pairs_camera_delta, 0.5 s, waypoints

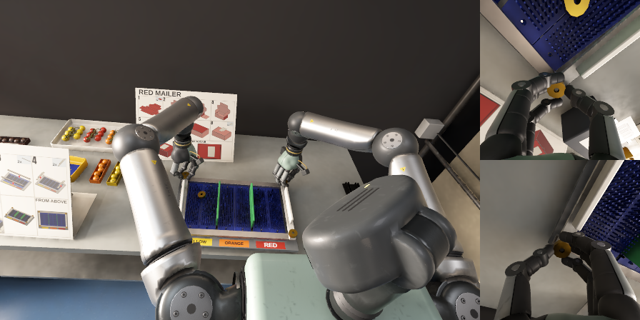R 182 82 1061, -10 77 63, -84 27 -47, 23, tips 0 -18 144, 23 8 144, 0 23 148, -23 8 144. L -218 57 1027, -11 78 62, -66 41 -63, 22, tips 0 15 143, 23 -3 141, 0 -25 147, -23 -1 140. Base. Camera 806, 11 -72 -68

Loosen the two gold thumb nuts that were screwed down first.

R: position x=-1 y=+0 z=+0 rotation rx=-0.2 ry=-0.2 rz=+0.1 grip=-15 thumb thumb_x=+0 thumb_y=+10 thumb_z=-3 index index_x=+0 index_y=+0 index_z=+0 middle middle_x=+0 middle_y=-15 middle_z=-5 ring ring_x=+0 ring_y=+0 ring_z=+0 | L: position x=+5 y=-1 z=+1 rotation rx=+6.7 ry=-45.8 rz=-36.5 grip=-15 thumb thumb_x=+0 thumb_y=-9 thumb_z=-3 index index_x=+0 index_y=-6 index_z=+2 middle middle_x=+0 middle_y=+18 middle_z=-4 ring ring_x=+0 ring_y=-8 ring_z=+4 | base forward=+0 left=+0 turn_left=+0.0
